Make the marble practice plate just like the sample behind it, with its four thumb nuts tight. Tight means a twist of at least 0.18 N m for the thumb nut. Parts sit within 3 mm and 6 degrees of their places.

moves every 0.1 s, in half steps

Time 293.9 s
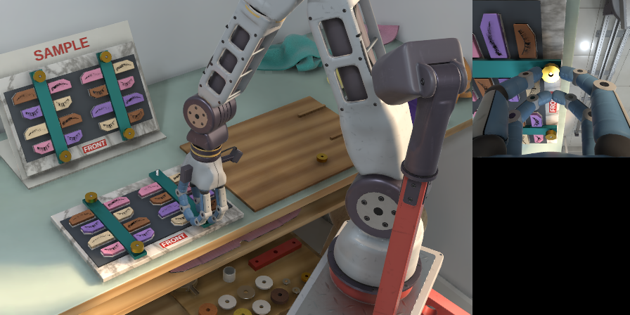C536 R494746544494600496559500419019t519482646i518518646m482507643r482494642e538600527

R494502510500578500500i500485495
R495502514500600500500m500496499
R497500516500610500500t500510497
R499500516500610500500
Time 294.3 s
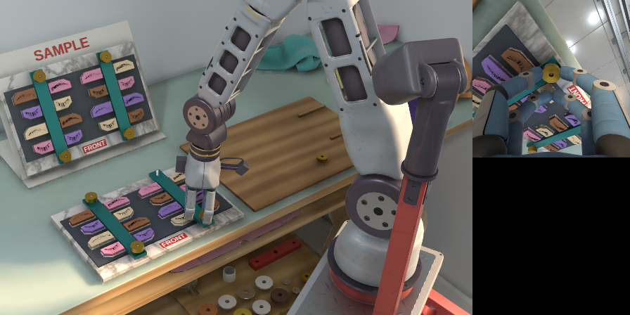C536 R493746547493600501495500400019t519483646i518518646m482507643r482494642e538600527

R503500514500608500500
R507502514500608500500
R509500514500610500500
R510500512500610500500
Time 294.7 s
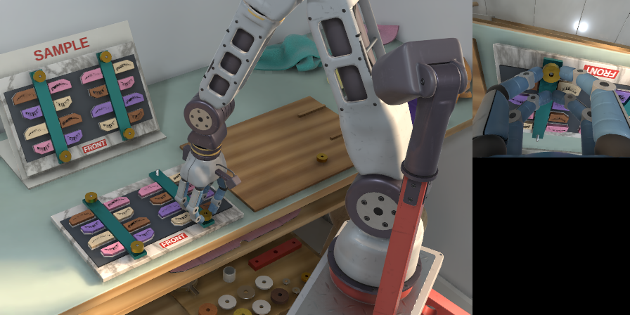C536 R494746549495600505435500424019t519483646i518518646m482507643r482494642e538600527

R512500510500610500500
R516500507500614500500
R518500505500618500500
R518500501502620500500
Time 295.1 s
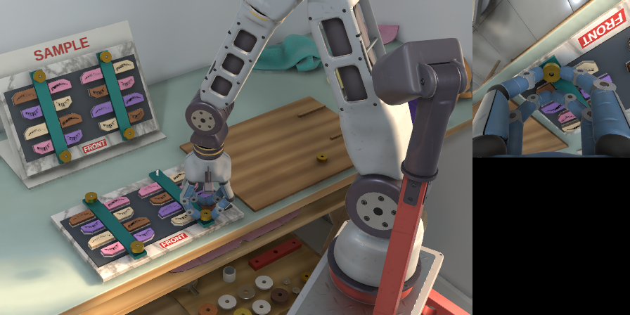C536 R498746551500600507400500503019t519483646i518518647m482507643r482494642e538600527

R516502499502620500500
R516500495500620500500
R514500491500620500500
R512500490500620500500
